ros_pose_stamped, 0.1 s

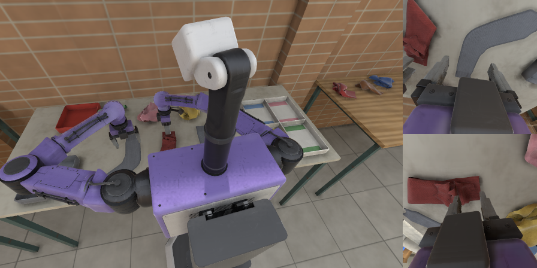R 560 89 858, -7 0 -100, 99 -9 -7, 46. L 443 290 940, 0 -1 -100, -11 99 -1, 94. Base. Camera -184 112 1667, 62 -19 -76, -26 -96 3
right_pose: {position: {x: 0.5605, y: 0.0888, z: 0.8584}, orientation: {x: -0.739, y: -0.673, z: 0.026, w: 0.025}}
right_gripper: {position: 0.0456}
left_pose: {position: {x: 0.4430, y: 0.2903, z: 0.9400}, orientation: {x: -0.056, y: 0.998, z: -0.003, w: 0.001}}
left_gripper: {position: 0.0940}
base: {forward: 0.0000, left: 0.0000, turn_left: 0.000}

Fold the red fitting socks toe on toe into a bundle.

right_pose: {position: {x: 0.5605, y: 0.0889, z: 0.8543}, orientation: {x: -0.739, y: -0.673, z: 0.022, w: 0.025}}
right_gripper: {position: 0.0486}
